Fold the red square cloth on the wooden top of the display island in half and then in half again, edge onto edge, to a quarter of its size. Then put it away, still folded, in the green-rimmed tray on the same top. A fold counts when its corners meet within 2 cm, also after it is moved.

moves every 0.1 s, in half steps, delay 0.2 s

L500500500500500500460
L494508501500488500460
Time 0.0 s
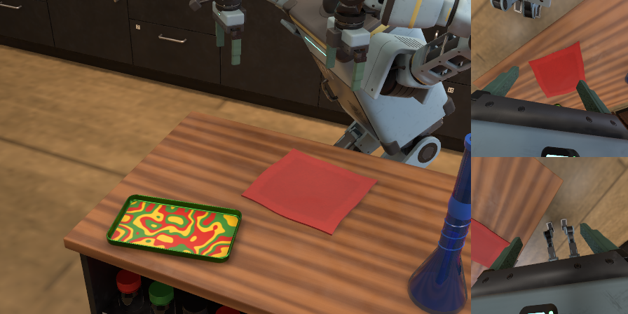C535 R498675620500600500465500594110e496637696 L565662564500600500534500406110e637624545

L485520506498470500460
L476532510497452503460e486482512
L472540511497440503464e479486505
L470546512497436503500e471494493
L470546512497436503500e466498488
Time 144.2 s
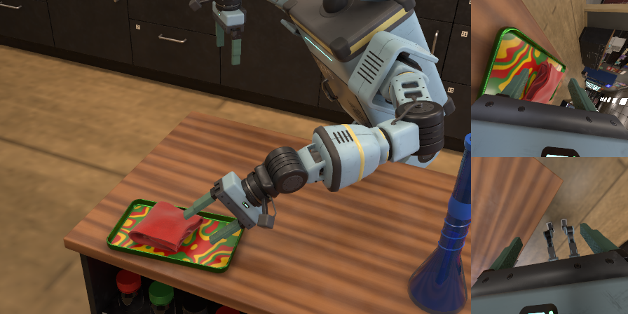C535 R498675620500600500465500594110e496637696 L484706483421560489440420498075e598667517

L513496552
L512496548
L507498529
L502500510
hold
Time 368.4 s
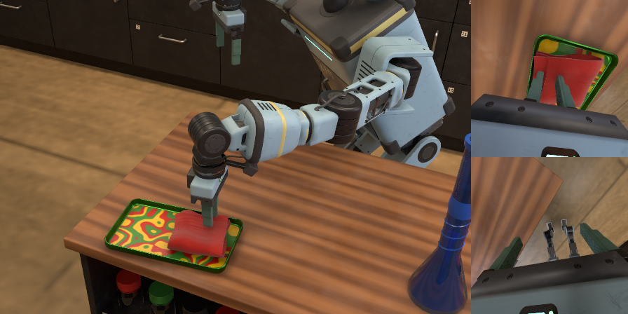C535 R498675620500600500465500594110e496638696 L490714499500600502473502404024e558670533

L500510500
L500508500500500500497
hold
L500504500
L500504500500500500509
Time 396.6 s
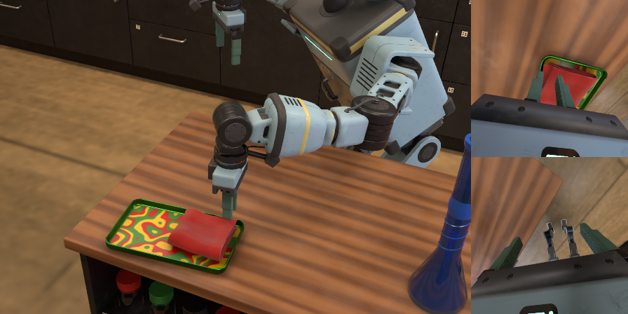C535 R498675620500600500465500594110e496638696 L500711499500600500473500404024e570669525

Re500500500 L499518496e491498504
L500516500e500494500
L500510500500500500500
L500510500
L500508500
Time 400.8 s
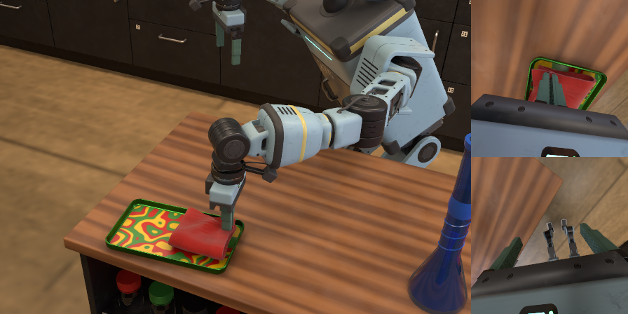C535 R498675620500600500465500594110e496638696 L499716496500600498473498404003e570668526

L498496499498498500500
L498490500496498501500
L499484502492500502500
L499480502490500502500
L497480505488500503500
L496484507488500503500
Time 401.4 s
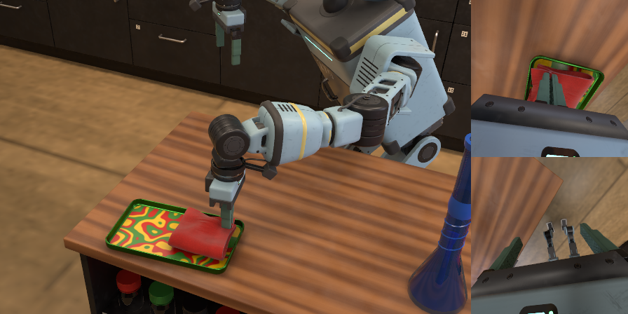C535 R498675620500600500465500594110e496638696 L499714496499600495473495404003e571667526

L495490512488500503500
L495498514489500505500
L496502509491500504500
hold
hold
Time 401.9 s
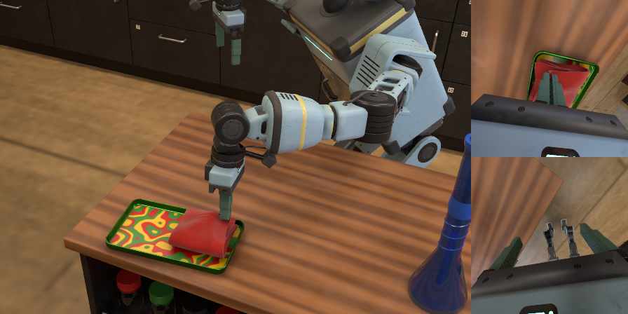C535 R498675620500600500465500594110e496638696 L498711498496599483474483405003e575664524

hold
hold
L502502500501502498500
L504508499503502497500
L505514497505500497500
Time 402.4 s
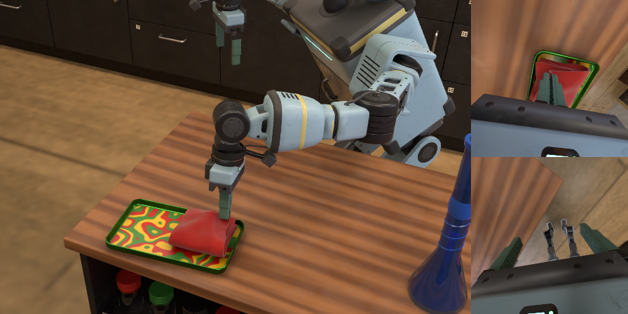C535 R498675620500600500465500594110e496638696 L498711498496598483473483405003e575664524

L505516497508500498500
L501514498508500498500
L502514500508500498500
L500510500506500499500
L500506500504500499500
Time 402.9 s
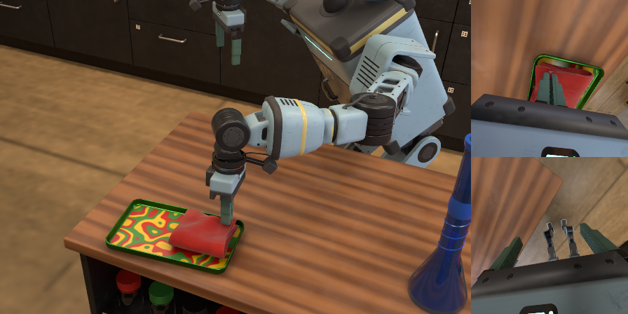C535 R498675620500600500465500594110e496638696 L499714498498599490473490404003e574666524

L500504500
L500504500502500500500
hold
hold
L500504502502500500510
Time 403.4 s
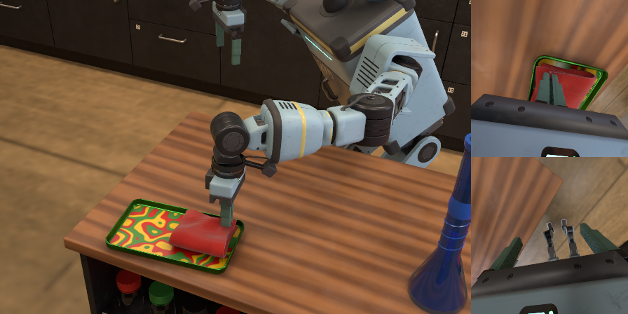C535 R498675620500600500465500594110e496638696 L499715498498600492473492404003e573666525

L502506501506500499507
L502508501508500498500
L501506504508500498504
L501504504508498498500e492510502
L501504504508498498504
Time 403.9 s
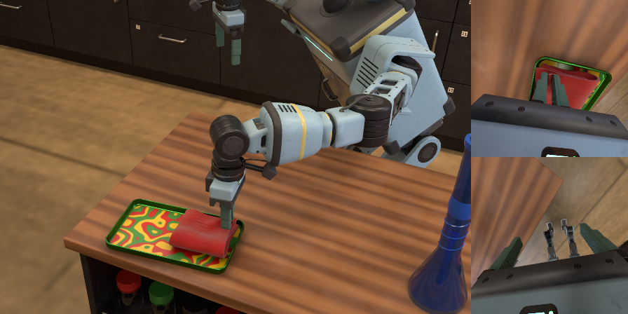C535 R498675620500600500465500594110e496638696 L499717498499600497473497404013e572667525

L500504502510500498500
L500502500514500497504
L500500502515500496500
L500502502512500497500
L500502502507500496500
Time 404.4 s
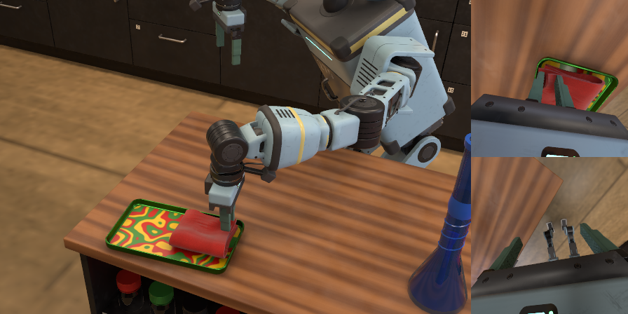C535 R498675620500600500465500594110e496638696 L499717499501600506473506404021e569669526

L502502500
hold
L500502500500500500500
L500502500500500500504
L500502502504500499500
L501500504508500500507
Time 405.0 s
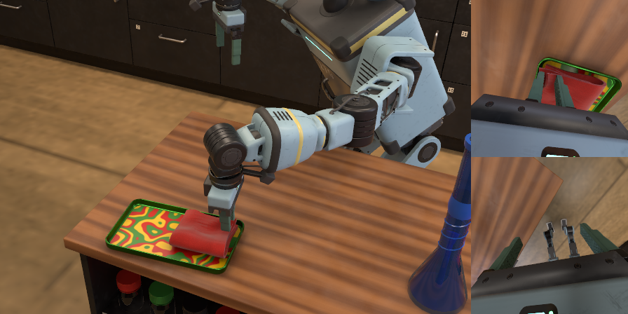C535 R498675620500600500465500594110e496638696 L499717499503599511473511404021e566669528

L501498504
L502496501502500500503
L502494501
L500494502498500500500
L500492502494500501500
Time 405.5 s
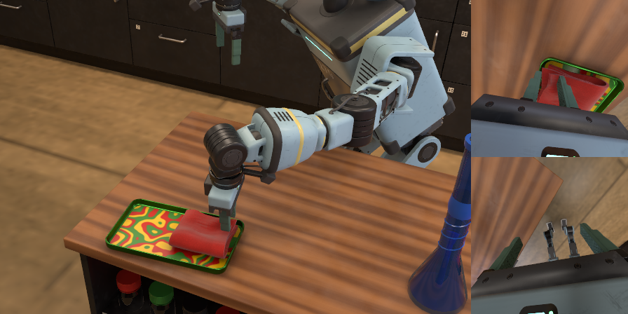C535 R498675620500600500465500594110e496638696 L499715500503599514473515405031e565669528

L500488500490500502500
L495482497485500504500
L490476494481500505500
L483472492475500506500
L481470490473500507500
